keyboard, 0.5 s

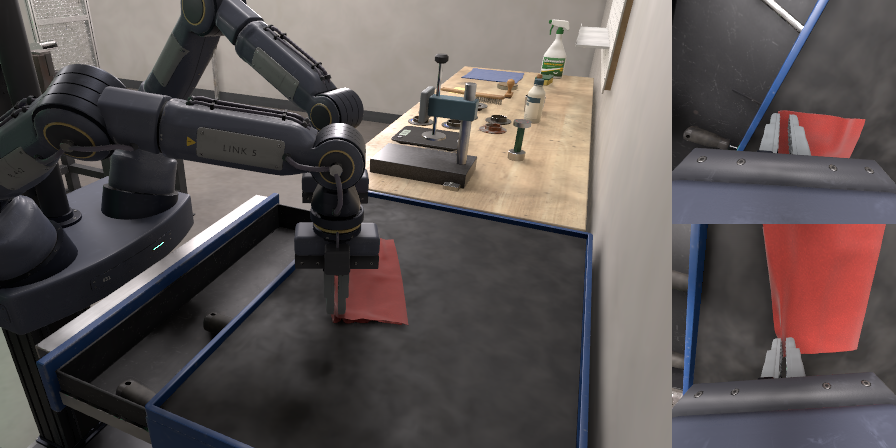R 5 441 601, 0 100 0, 100 0 1, 5. L 3 443 809, 0 100 0, 100 0 1, 11. Camera 572, 1 46 89, 100 -1 0

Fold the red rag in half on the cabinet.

R> a1 f7 z2 L> a1 f8 x4
